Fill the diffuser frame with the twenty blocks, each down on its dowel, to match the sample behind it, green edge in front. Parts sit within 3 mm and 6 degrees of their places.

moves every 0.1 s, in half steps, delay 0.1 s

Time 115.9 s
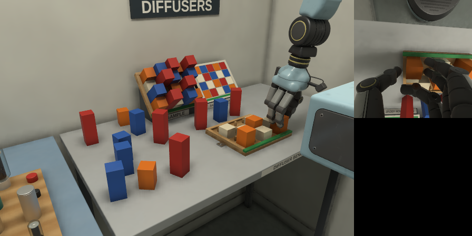C524 R584587456488599509417495444059t500457675i530537678m500540679r470483649e611409419

hold
Rt500502500m500499500
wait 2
R500490498
R500478498
R498464498500498500500
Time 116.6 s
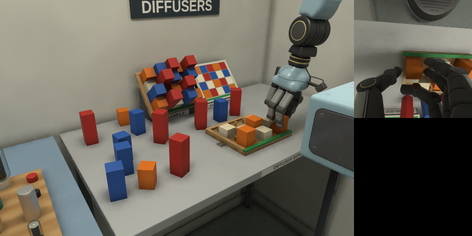C524 R585586455488599509417495444056t500459676i530537678m500539678r470483649e612407417

R492458495500496500500
R479464488500494500500
R466476479500494498500
R446488468498492498500
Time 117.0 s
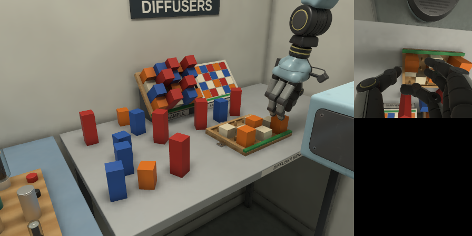C524 R582579454488599509419495442056t500459676i530537678m500538678r470483649e610402412

R431494458498488498500
R420494450500484500500
R410492443500482500500
R406490443500480498500
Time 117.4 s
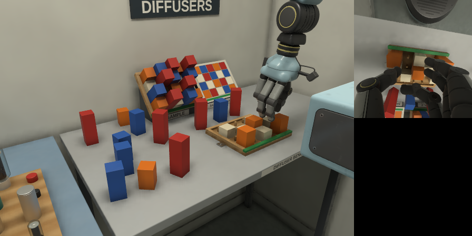C524 R567577445488599507424496435056t500459676i530537678m500538678r470483649e597399409

R404488444498478498500
R408488449498476498500e424488472
R412486449500476498500e428488468
R408486447500476498500e432490467
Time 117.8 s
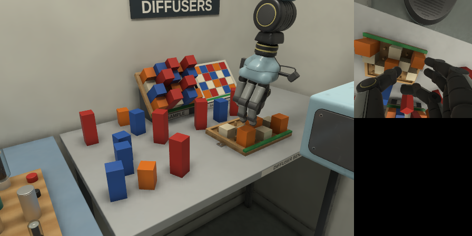C524 R548575434489599505436497424056t500459676i530537678m500538678r470483649e580396403

R406488445500474498500e436492469
R408488445498474498500e438494469
R410488445498474498500e444496470
R410488441498476498500
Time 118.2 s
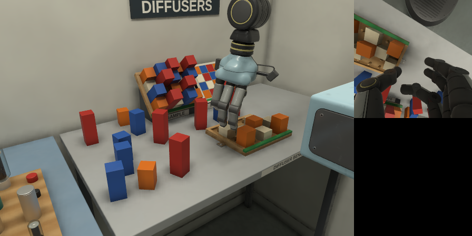C524 R529572423490599503450498413056t500459676i530537678m500538678r470483649e567395396

R410488439500476498500
R406488441500476498500
R404488444500476500500
R406486447498478500500
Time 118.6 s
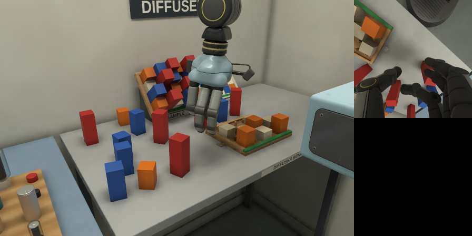C524 R510570410491600502466499406056t500459676i530537678m500538678r470483649e556394389

R408486447498478500500
R410486443500480498500
R412490439500482498500
R424502446500486500500
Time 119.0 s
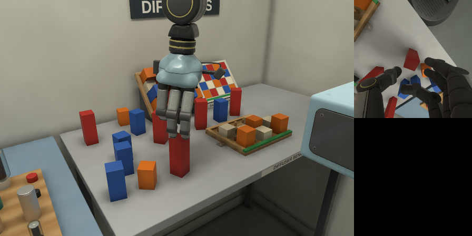C524 R492567399492600500480499402056t500459676i530537678m500538678r470483649e547396383

R437518457498488500500
R454538470498490500500
R465552481500492500500
R483566489
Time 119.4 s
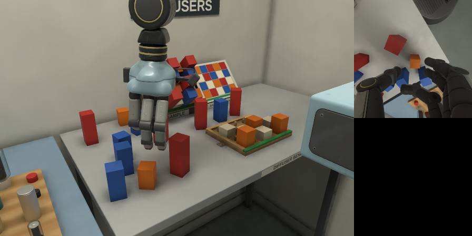C524 R480572390493600499488498401056t500459676i530537678m500538678r470483649e536402383

R494572496
R502562500
R500548502
R498532502
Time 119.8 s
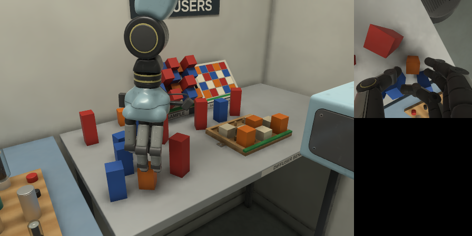C524 R478585390493600499489498401056t500459676i530537678m500538678r470483649e527410385

R500524500
R500514502
hold
hold
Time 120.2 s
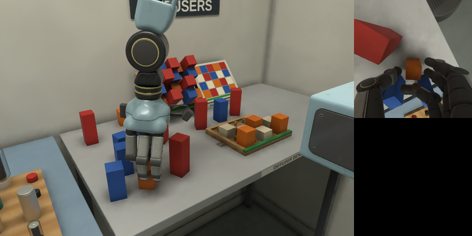C524 R478590390493600499489498401056t500459676i530537678m500538678r470483649e524413385

hold
hold
Rt500512500m500490500
Rm500491500
Rm500491500
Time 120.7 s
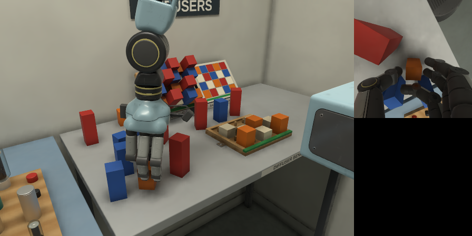C524 R478590390493600499489498401042t500466676i530537678m500532678r470483649e524413385

Rt500505500m500493500
Rt500503500m500492499
Rt500505500m500490498
Rt500507500m500488498
Rt500509500m500488497
Rt500511498m500487496
Rt500512497
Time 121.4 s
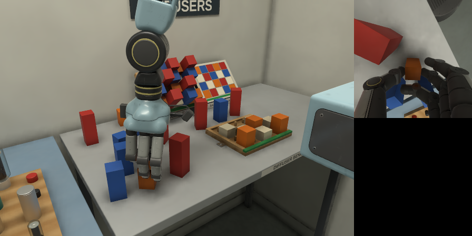C524 R478590390493600499489498401035t500471677i530537678m500529679r470483649e524412385

hold
hold
R500490498
R500478498
R500464500
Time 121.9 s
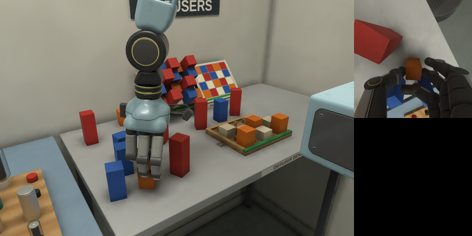C524 R478588390493600499489498401034t500471677i530537678m500529679r470483649e525411385

R500454500e531468490
R498438502e543460487
R498426500e553454488
R504414504500504500500e563448485
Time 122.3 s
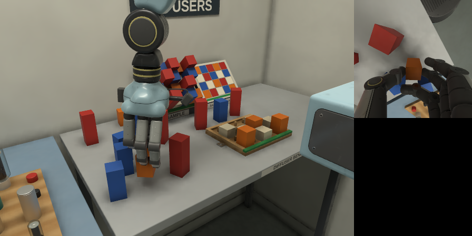C524 R477576390493600499489499401034t500471677i530537678m500529679r470483649e534403382

R509410511498510500500e570448483
R519418520498512500500
R528434530498512500500
R541456545500514500500
